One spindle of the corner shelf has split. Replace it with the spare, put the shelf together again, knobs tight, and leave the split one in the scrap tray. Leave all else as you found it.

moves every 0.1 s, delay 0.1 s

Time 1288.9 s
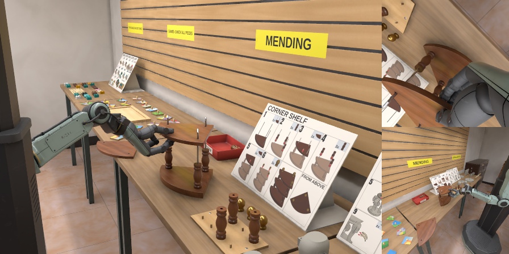C517 R481601546586491550508600504005t519542648i530566650m508566649r487551567e374593455

R500514500
R499515499
R499514499
R500515500
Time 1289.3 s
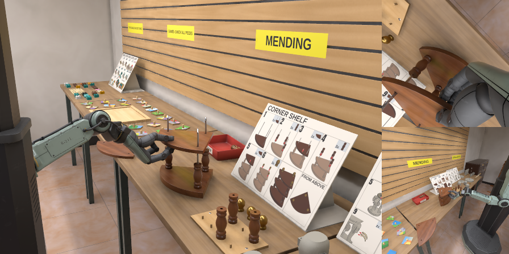C517 R481607546585491551508600504005t519542648i530566649m508566649r487551567e373593454

R500515499
R499514499
R499513500
R499510500
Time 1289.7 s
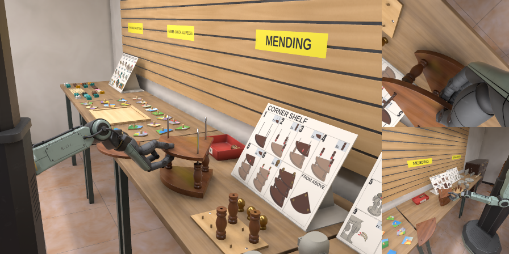C517 R481614546586491551508600504005t519542648i530566650m508567649r487551567e373593454

R499506499
R500504499
R500504499
hold
